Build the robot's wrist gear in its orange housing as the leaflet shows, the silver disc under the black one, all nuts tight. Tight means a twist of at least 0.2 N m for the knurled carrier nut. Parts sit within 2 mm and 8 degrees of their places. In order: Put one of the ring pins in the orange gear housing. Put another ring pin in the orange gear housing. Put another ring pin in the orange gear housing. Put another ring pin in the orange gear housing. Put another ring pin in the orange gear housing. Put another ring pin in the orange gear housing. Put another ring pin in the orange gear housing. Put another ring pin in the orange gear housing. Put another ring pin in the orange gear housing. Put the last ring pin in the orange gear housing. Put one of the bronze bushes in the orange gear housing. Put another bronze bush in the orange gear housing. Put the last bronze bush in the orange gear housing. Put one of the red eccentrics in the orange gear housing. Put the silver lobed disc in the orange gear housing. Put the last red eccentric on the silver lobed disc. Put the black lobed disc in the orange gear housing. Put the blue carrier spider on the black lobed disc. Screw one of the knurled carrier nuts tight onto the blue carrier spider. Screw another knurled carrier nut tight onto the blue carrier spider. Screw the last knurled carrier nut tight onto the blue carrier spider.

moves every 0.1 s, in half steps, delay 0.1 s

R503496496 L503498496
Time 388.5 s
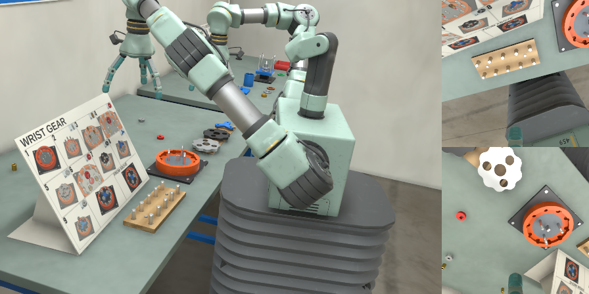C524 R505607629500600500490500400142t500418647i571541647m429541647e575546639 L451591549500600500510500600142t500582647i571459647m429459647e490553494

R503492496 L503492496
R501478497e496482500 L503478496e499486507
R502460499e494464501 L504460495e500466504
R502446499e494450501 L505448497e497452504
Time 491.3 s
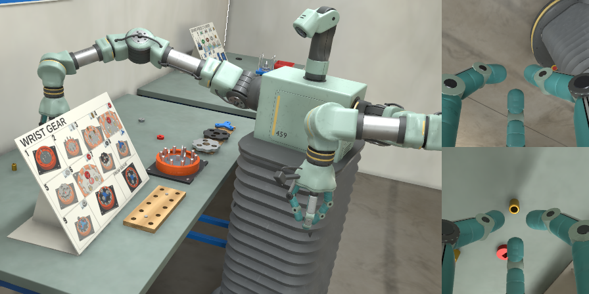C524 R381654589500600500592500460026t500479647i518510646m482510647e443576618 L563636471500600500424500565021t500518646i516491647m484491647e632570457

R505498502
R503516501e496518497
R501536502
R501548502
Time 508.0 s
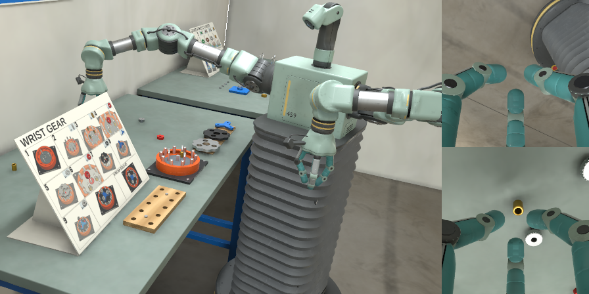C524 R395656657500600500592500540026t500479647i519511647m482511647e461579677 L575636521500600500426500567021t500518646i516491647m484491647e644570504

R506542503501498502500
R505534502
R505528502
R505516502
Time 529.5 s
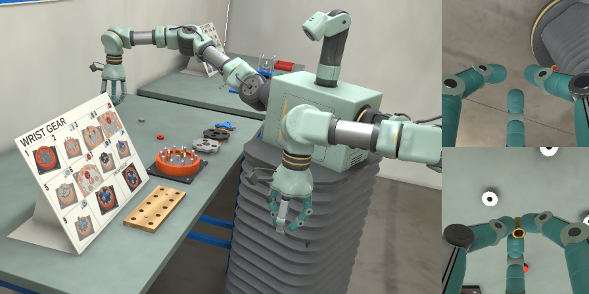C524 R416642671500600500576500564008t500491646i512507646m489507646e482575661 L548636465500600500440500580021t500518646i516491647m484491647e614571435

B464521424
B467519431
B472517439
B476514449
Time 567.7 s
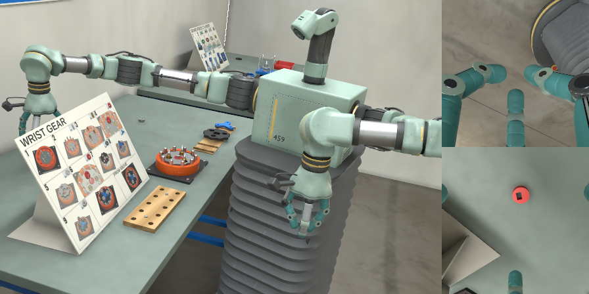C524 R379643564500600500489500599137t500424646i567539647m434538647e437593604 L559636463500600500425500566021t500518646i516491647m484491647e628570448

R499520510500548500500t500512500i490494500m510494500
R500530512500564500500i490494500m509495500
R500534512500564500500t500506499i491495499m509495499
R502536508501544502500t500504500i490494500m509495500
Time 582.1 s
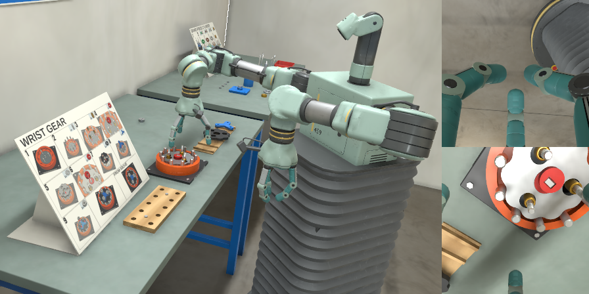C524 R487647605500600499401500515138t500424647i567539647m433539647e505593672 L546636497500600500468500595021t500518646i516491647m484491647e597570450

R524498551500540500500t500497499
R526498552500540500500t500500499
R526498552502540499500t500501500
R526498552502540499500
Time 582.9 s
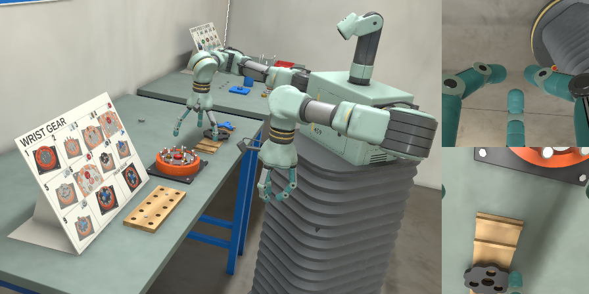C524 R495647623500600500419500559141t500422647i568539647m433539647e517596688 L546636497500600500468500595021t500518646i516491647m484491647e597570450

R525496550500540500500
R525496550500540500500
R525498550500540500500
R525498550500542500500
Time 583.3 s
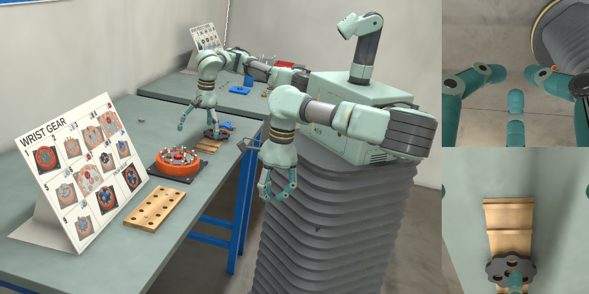C524 R498647632500600500436500577141t500422647i568539647m433539647e525597695 L546636497500600500468500595021t500518646i516491647m484491647e597570450

R525498550502540499500
R525498550502540499500
R525498550500540500500
R525498550500542500500
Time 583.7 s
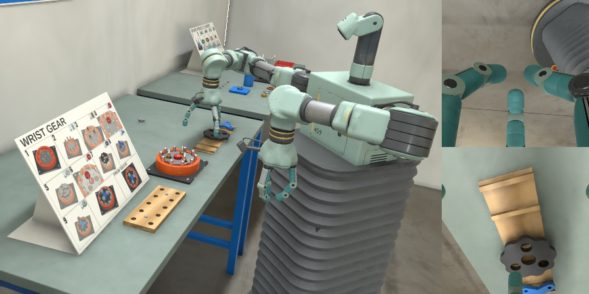C524 R502648641500600500457500590141t500422647i568539647m433539647e534598702 L546636497500600500468500595021t500518646i516491647m484491647e597570450

R527498549500540500500
R527498549500540500500
R525498550500540500500
R525498550500540500500
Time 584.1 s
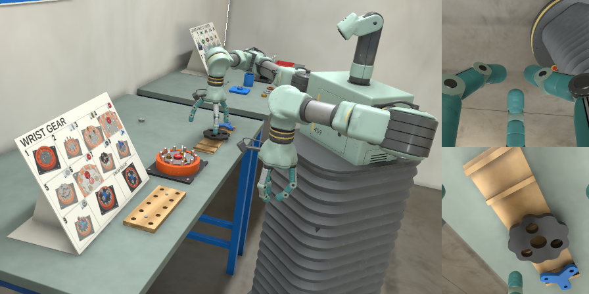C524 R506648649500600500480500598141t500422647i568539647m433539647e544598707 L546636497500600500468500595021t500518646i516491647m484491647e597570450

R525498550502540499500
R525500550502540499500e550508520
R525502550502540499500e553510517
R525508550500540500500e554512516 Le497504499
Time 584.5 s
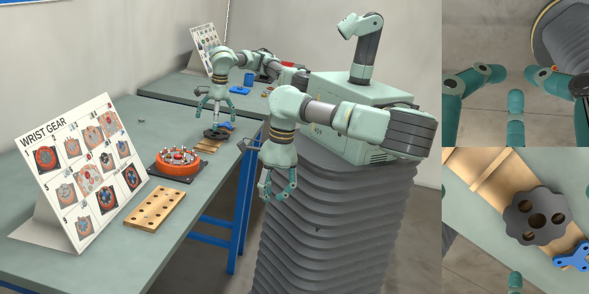C524 R510648658500600500504500600141t500422647i568539647m433539647e554599711 L546636497500600500468500595021t500518646i516491647m484491647e597570450

R524510548501540502500e552512512
R521520541501532502500e547510511
R517530532
R511528519500508500500
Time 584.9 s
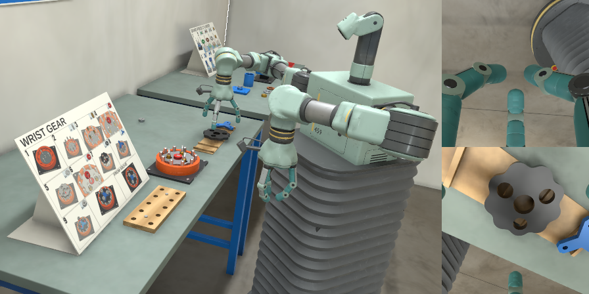C524 R514651666500600500526500597141t500422647i568539647m433539647e564601714 L546636498500600500468500595021t500518646i516491647m484491647e597571450

R508514510
hold
hold
hold
R506518499
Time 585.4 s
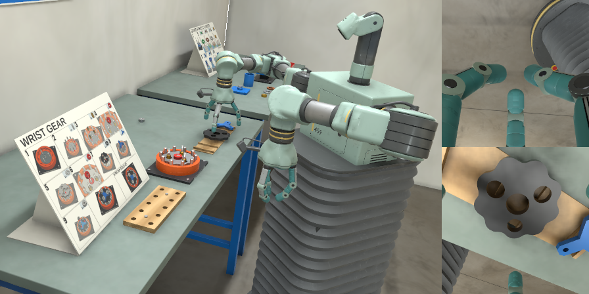C524 R515654668500600500528500596141t500422647i568539647m433539647e567602715 L546636497500600500468500595021t500518646i516491647m484491647e597571450

R510538497
R510548497
R510542497500502500500
R506536499
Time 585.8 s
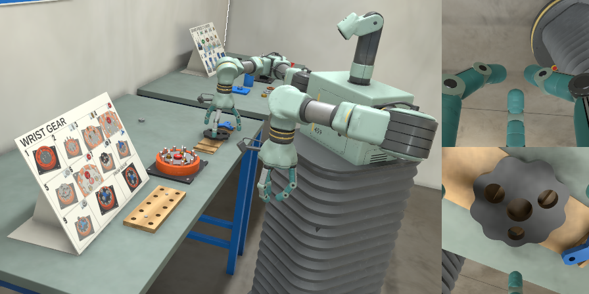C524 R516660668500600500528500596141t500422647i568539647m433539647e568602715 L546636497500600500468500595021t500518646i516491647m484491647e597571450

R506530499
R502518499
R502506499
hold
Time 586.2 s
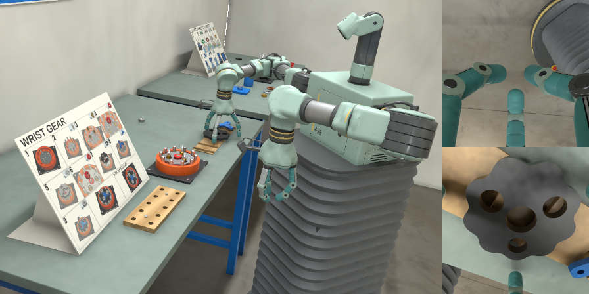C524 R516665668500600500529500596141t500422647i568539647m433539647e568603715 L546636497500600500468500595021t500518646i516491647m484491647e597571450

hold
Rt500504500i496498500m504498500
Rt500505500i496497500
Ri496497500m504498500
Rt500503500i496498500m504498500
Ri496498500m504498500
Rt500502500i496498500m504498500
Rt500503500i501500500m504497500
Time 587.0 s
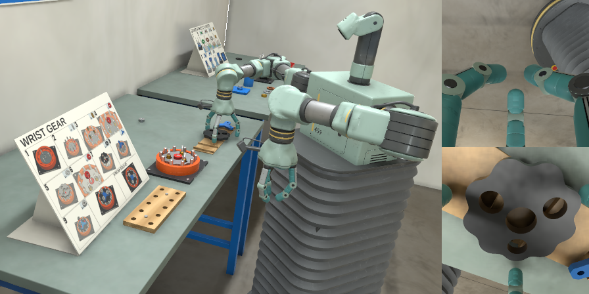C524 R516665668500600500529500596127t500428647i562536647m439535647e568603715 L546636497500600500468500595021t500518646i516491647m484491647e597571450

Rt500503500m504497500
Rt500503500m504497500
Rt500503499m504498500
Rt500503499m504498500
Rt500503500m504498500
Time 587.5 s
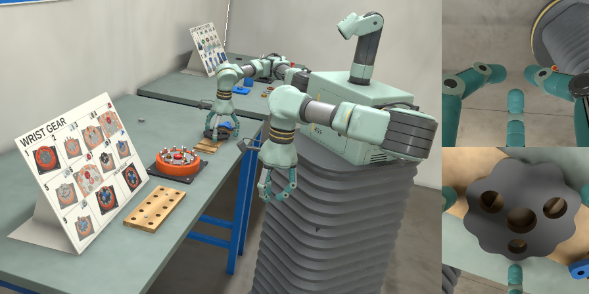C524 R516665668500600500529500596119t500433647i563536647m446531647e568603715 L546636497500600500468500595021t500518646i516491647m484491647e597571450

Rt500503500m504498500
Rm504498500
Rt500502500m504497500
Rt500502500m504497500
Rt500502500m504497500
Rt500503500m505498500
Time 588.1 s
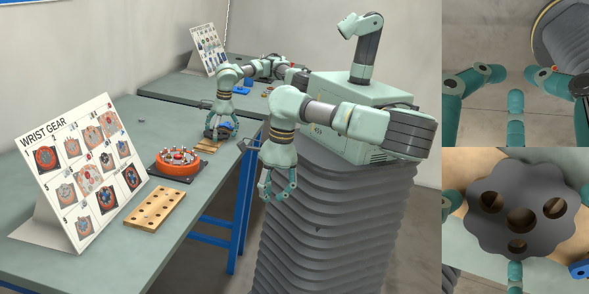C524 R516665668500600500529500596110t500438646i563536647m453527647e568603715 L546636497500600500468500595021t500518646i516491647m484491647e597571450

Rm505498500
Rt500503500m505498500
Rm504497500
Rt500497500m504497500
Rt500502501i492496502m507496500
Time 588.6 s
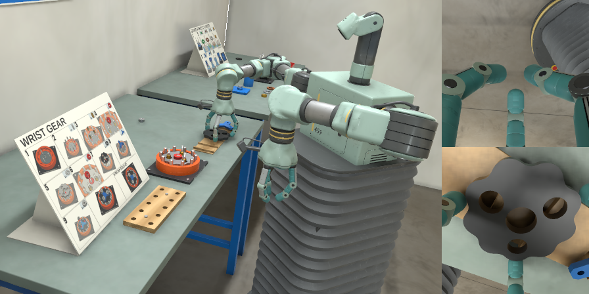C524 R516665668500600500529500596104t500441646i563536647m458525647e568603715 L546636497500600500468500595021t500518646i516491647m484491647e597571450

Rt500512500i481489503m516490497
R502498499t500522499i470483501m526485493
Rt500521498i468482500m528485491
Rm528486491
hold
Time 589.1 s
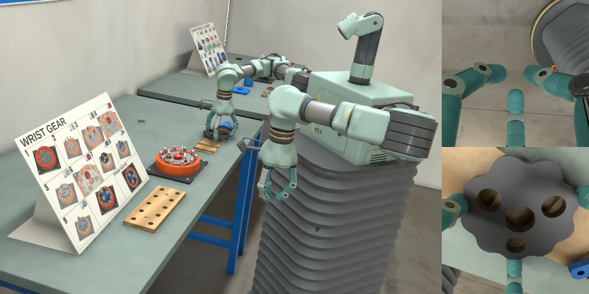C524 R516665668500600500529500596097t500445647i559534647m460522646e568603715 L546636497500600500468500595021t500518646i516491647m484491647e597571450

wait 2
R499472494e490502499
R495448487500504500500e479502495
R483430466500528500500
R474430446501558502500
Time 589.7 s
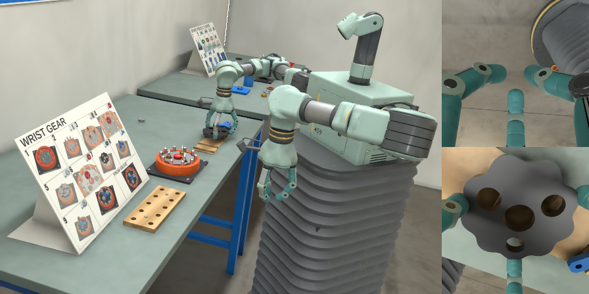C524 R515661667500600500530500595097t500445647i559534648m460521646e567603715 L545636498500600500468500595021t500518646i516491647m484491647e597571450

R465442424501588502500
R459456413500602500500
R455470406500610500500
R455478406500612500500
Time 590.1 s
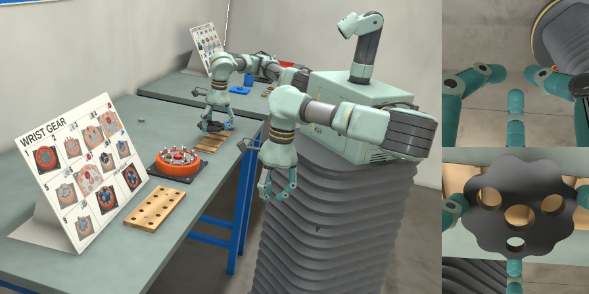C524 R509652654500600500572500569097t500445647i560534648m461521646e553602711 L546636497500600500468500595021t500518646i516491647m484491647e597571449

R454482404501614502500
R454484404501614502500
R456484403500614500500
R456484403498612501500
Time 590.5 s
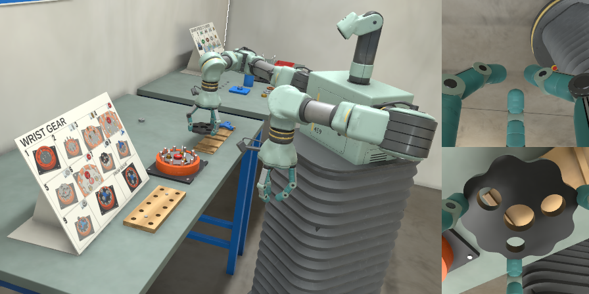C524 R500650638500600501600500508097t500445647i560534648m461521646e533597702 L545636497500600500468500595021t500518646i516491647m484491647e597571449

R456482403498612501500m528487492e413480425
R454482404501612502500e416480418
R454482404501614502500e420484414
R455484406501614502500i471481500m524487493e427492413
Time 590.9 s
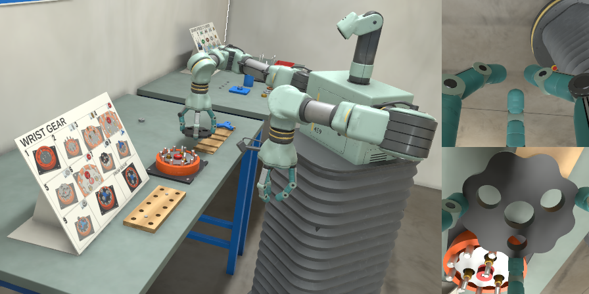C524 R492648621501600500583500445081t500448647i550531649m471519645e518594689 L545636497500600500468500595021t500518646i516491647m484491647e597571449

R455490406500614500500t500526493i474484490m521486491e433500411
R455492406500612500500t500524493i478487489m519487493e438502409
R461494421500594500500t500500502i496498500m491504508e450502418
R477494451501558502500t500494506i504503505m489506511
